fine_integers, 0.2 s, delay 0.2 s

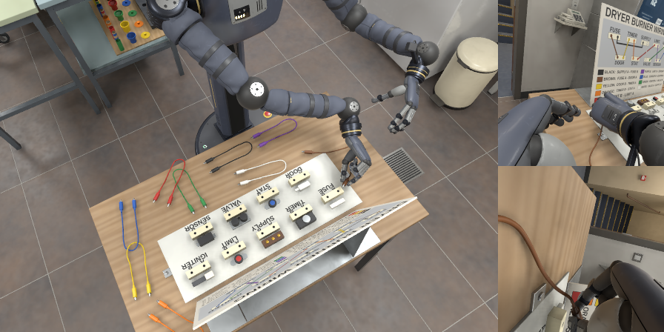R 638 40 47, 35 -78 -52, 91 42 -2, 0, tips 15 37 124, 17 57 126, 7 45 63, -11 43 56, -22 42 51. L 539 236 140, -15 -79 -59, -96 25 -9, 96, tips 15 12 123, 21 -106 124, 4 -106 125, -13 -107 122, -28 -104 102. Camera 941 -442 1131, -42 20 -89, 51 86 -4
63796,3972,4671,11674,18586,-6789,0,1510,3650,12405,1691,5747,12553,676,4527,6316,-1050,4312,5595,-2168,4160,5093,53892,23589,13959,13803,-18740,8014,9600,1504,1197,12309,2109,-10565,12424,402,-10619,12530,-1254,-10691,12154,-2814,-10437,10222

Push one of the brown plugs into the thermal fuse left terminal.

63827,3658,5183,12828,19415,-5785,40,1726,5264,11884,1900,4093,11918,674,4475,6362,-1024,4322,5616,-2092,4161,5186,53889,23586,13962,13805,-18742,8012,9600,1502,1196,12309,2111,-10564,12424,402,-10618,12530,-1256,-10691,12154,-2815,-10436,10223
